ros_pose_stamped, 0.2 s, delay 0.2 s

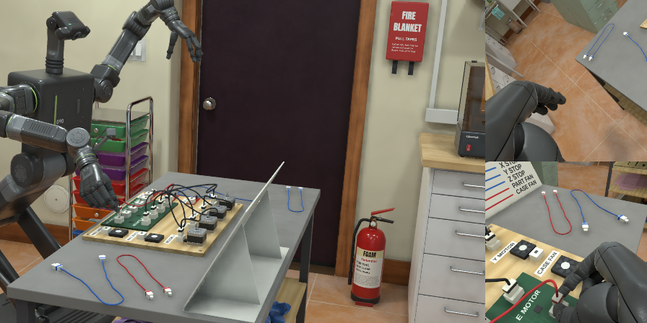R 676 -439 922, 55 26 -79, 44 -90 1, 1, tips 13 35 124, 16 58 126, 7 45 66, -10 41 59, -21 41 53. L 406 267 1261, 0 0 -100, -100 0 0, 96, tips 15 12 123, 21 -106 124, 4 -106 125, -13 -107 122, -28 -104 102. Base. Camera 1751 -1759 1498, -45 86 -25, 88 48 5
right_pose: {position: {x: 0.6757, y: -0.4393, z: 0.9219}, orientation: {x: -0.922, y: -0.217, z: -0.314, w: 0.069}}
right_gripper: {position: 0.0014}
right_thumb: {thumb_x: 0.0134, thumb_y: 0.0348, thumb_z: 0.1242}
right_index: {index_x: 0.0163, index_y: 0.0576, index_z: 0.1256}
right_middle: {middle_x: 0.0067, middle_y: 0.0447, middle_z: 0.0661}
right_ring: {ring_x: -0.0099, ring_y: 0.0413, ring_z: 0.0589}
right_little: {little_x: -0.0214, little_y: 0.0409, little_z: 0.0531}
left_pose: {position: {x: 0.4057, y: 0.2666, z: 1.2612}, orientation: {x: 0.707, y: -0.707, z: 0.001, w: 0.000}}
left_gripper: {position: 0.0960}
left_thumb: {thumb_x: 0.0150, thumb_y: 0.0120, thumb_z: 0.1231}
left_index: {index_x: 0.0211, index_y: -0.1057, index_z: 0.1242}
left_middle: {middle_x: 0.0040, middle_y: -0.1062, middle_z: 0.1253}
left_ring: {ring_x: -0.0125, ring_y: -0.1069, ring_z: 0.1215}
left_little: {little_x: -0.0281, little_y: -0.1044, little_z: 0.1022}
base: {forward: 0.0000, left: 0.0000, turn_left: 0.000}

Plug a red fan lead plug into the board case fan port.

right_pose: {position: {x: 0.6755, y: -0.4396, z: 0.9155}, orientation: {x: -0.922, y: -0.217, z: -0.314, w: 0.069}}
right_gripper: {position: 0.0004}
right_thumb: {thumb_x: 0.0151, thumb_y: 0.0405, thumb_z: 0.1230}
right_index: {index_x: 0.0168, index_y: 0.0522, index_z: 0.1247}
right_middle: {middle_x: 0.0067, middle_y: 0.0447, middle_z: 0.0662}
right_ring: {ring_x: -0.0100, ring_y: 0.0413, ring_z: 0.0590}
right_little: {little_x: -0.0209, little_y: 0.0410, little_z: 0.0530}
left_pose: {position: {x: 0.4054, y: 0.2664, z: 1.2614}, orientation: {x: 0.707, y: -0.707, z: 0.001, w: 0.001}}
base: {forward: 0.0000, left: 0.0001, turn_left: 0.000}
